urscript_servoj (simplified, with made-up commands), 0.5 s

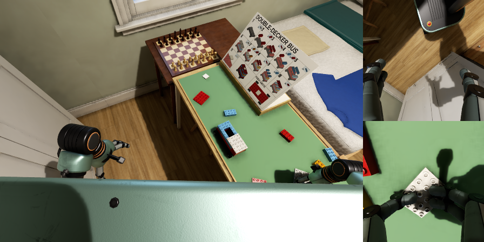R joints -34 56 85 59 -53 -121, 233 -554 22, 0 0 -100, -43 90 0, 18, tips 0 -19 129, 12 17 130, -12 17 130. L joints -26 12 141 11 -114 -11, 258 256 197, 0 0 -100, -93 36 0, 126, tips 0 75 145, 12 -74 147, -12 -74 147. Torso joints 835. Base. Camera 114 0 817, 46 1 -89, 2 -100 0
right: servoj([-0.5992, 0.9793, 1.4759, 1.0352, -0.9191, -2.1101])
right: rq_move(219)
right: set_thumb([0.000, -0.019, 0.129])
right: set_index([0.012, 0.017, 0.130])
right: set_middle([-0.012, 0.017, 0.130])
left: servoj([-0.4451, 0.2020, 2.4560, 0.1987, -1.9983, -0.2000])
left: rq_move(0)
left: set_thumb([0.000, 0.075, 0.145])
left: set_index([0.012, -0.074, 0.147])
left: set_middle([-0.012, -0.074, 0.147])
set_torso([0.835])
set_base([0.000, 0.000, 0.0000])

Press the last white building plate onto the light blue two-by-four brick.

right: servoj([-0.5820, 0.9596, 1.4596, 1.0225, -0.9256, -2.1244])
right: rq_move(255)
right: set_thumb([0.000, -0.014, 0.130])
right: set_index([0.012, 0.013, 0.131])
right: set_middle([-0.012, 0.013, 0.131])
left: servoj([-0.4435, 0.1970, 2.4559, 0.1936, -2.0009, -0.2042])
set_base([0.000, 0.000, -0.0001])
